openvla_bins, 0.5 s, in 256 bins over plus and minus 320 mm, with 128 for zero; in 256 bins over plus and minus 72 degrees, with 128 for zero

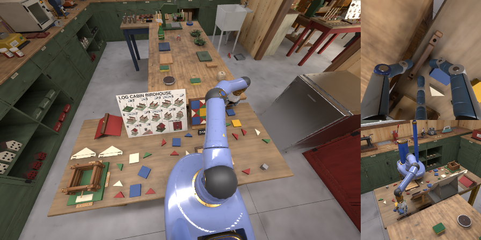R 385 -128 974, -3 41 91, 16 90 -40, 41, tips 0 -28 146, 24 14 147, -25 14 147. Base. Head -8 55. Camera 769, 0 -57 -82

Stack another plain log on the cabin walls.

128 133 135 128 128 128 73 128 128 128 128 128 128 128 128 128 128 128 128 128 128
